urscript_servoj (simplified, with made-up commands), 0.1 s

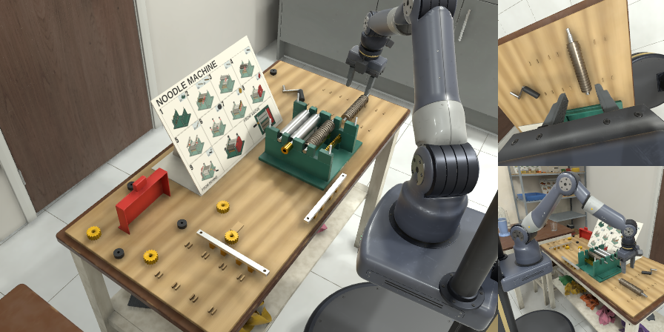R joints 55 53 67 6 56 37, 396 -453 884, 10 0 -99, -99 10 -10, 54. Torso joints 505. Base. Camera 46 876 1791, 35 -63 -69, -87 -50 1
servoj([0.9658, 0.9282, 1.1717, 0.1009, 0.9813, 0.6536])
rq_move(129)
set_torso([0.505])
set_base([0.000, 0.000, 0.0000])

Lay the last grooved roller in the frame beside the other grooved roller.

servoj([0.9605, 1.0314, 1.0473, 0.0302, 1.0413, 0.6974])
set_base([0.000, 0.000, 0.0002])
